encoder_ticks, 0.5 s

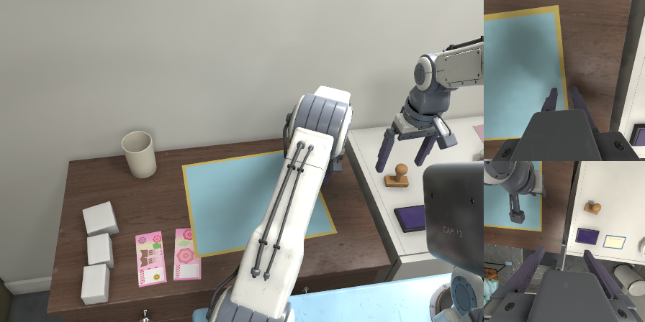R joints 2 12 121 0 47 -5, 620 -201 232, 0 0 -100, 6 -100 0, 80. L joints -30 64 70 -1 46 34, 751 -85 26, 0 2 -100, 5 -100 -2, 28. Torso joints 694. Camera 75 224 942, 64 -9 -76, -15 -99 0
2072,2184,3426,2046,2583,1989,80,1707,2774,2849,2034,2575,2431,28,694

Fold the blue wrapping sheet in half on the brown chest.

2073,2184,3425,2046,2583,1989,80,1707,2804,2834,2033,2562,2436,22,694
